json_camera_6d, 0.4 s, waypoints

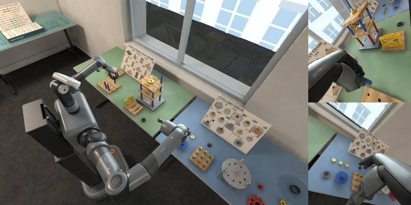R 149 204 1003, -3 63 78, 85 -39 35, 96, tips 17 -13 122, 29 106 123, 6 107 125, -18 107 121. L -379 -231 1499, -3 63 78, -100 2 -5, 7, tips 17 -34 124, 24 -55 124, 6 -59 125, -13 -42 57. Base. Camera 1207, 3 -63 -78
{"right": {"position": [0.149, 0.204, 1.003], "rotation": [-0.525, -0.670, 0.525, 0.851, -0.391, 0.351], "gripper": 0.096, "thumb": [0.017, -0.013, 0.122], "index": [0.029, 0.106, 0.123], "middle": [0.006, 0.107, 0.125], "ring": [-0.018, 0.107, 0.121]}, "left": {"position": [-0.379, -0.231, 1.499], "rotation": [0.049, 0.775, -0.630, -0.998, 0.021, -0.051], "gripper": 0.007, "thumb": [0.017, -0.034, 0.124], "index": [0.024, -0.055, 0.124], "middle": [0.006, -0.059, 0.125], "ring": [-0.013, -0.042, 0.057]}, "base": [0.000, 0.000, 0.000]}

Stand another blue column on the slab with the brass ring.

{"right": {"position": [0.150, 0.205, 1.002], "rotation": [-0.525, -0.671, 0.524, 0.851, -0.391, 0.351], "gripper": 0.096, "thumb": [0.017, -0.013, 0.122], "index": [0.029, 0.106, 0.124], "middle": [0.006, 0.107, 0.125], "ring": [-0.018, 0.107, 0.121]}, "left": {"position": [-0.325, -0.249, 1.431], "rotation": [0.048, 0.778, -0.626, -0.998, 0.015, -0.059], "gripper": 0.000, "thumb": [0.018, -0.042, 0.121], "index": [0.024, -0.052, 0.123], "middle": [0.006, -0.052, 0.122], "ring": [-0.013, -0.043, 0.056]}, "base": [0.000, 0.000, -0.001]}
